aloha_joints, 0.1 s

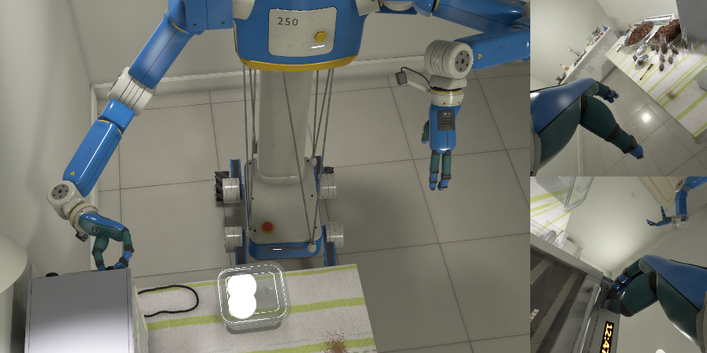R joints 10 36 16 65 -48 65 4, 628 -442 301, 100 7 0, -7 96 25, 21, tips 15 25 124, 21 60 126, 4 60 125. L joints 55 77 -32 127 69 -87 59, 517 230 487, 0 0 -100, -100 0 0, 96, tips 15 12 123, 21 -106 124, 4 -106 125. Torso joints 757. Base. Camera 1388 -198 1726, -57 6 -82, 7 100 2
[0.960, 1.352, -0.561, 2.221, 1.203, -1.522, 1.027, 1.00, 0.015, 0.012, 0.123, 0.021, -0.106, 0.124, 0.004, -0.106, 0.125, 0.176, 0.624, 0.286, 1.128, -0.840, 1.138, 0.075, 0.21, 0.015, 0.025, 0.124, 0.021, 0.060, 0.126, 0.004, 0.060, 0.125, 0.757, 0.000, 0.000, 0.000]

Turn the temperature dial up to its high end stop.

[0.960, 1.352, -0.561, 2.222, 1.203, -1.523, 1.028, 1.00, 0.015, 0.012, 0.123, 0.021, -0.106, 0.124, 0.004, -0.106, 0.125, 0.190, 0.588, 0.308, 1.085, -0.761, 1.160, 0.140, 0.06, 0.016, 0.039, 0.121, 0.021, 0.049, 0.121, 0.004, 0.054, 0.123, 0.757, 0.000, 0.000, 0.001]
